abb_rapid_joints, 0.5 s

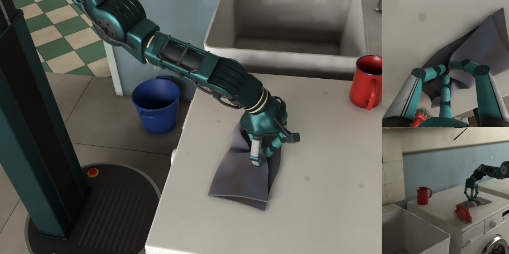R joints 20 41 44 31 -52 131, 632 -152 32, 5 2 -100, -96 -29 -5, 14, tips 0 -8 152, 24 14 153, -8 5 149. Torso joints 771. Camera 672 -850 807, -20 68 -70, 97 22 -7
MoveAbsJ [20.4,40.5,43.7,31.4,-52.1,130.6], vmax, fine, tool0;
g_MoveTo 13.6;
Set_thumb [0.0,-8.4,152.0];
Set_index [23.6,13.6,152.6];
Set_middle [-8.3,4.8,149.5];
Set_torso [771.4];

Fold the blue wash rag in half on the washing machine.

MoveAbsJ [19.9,40.6,48.0,27.7,-56.8,134.7], vmax, fine, tool0;
g_MoveTo 0.0;
Set_thumb [0.0,-0.8,148.0];
Set_index [23.8,13.7,152.6];
Set_middle [2.3,-0.9,143.7];
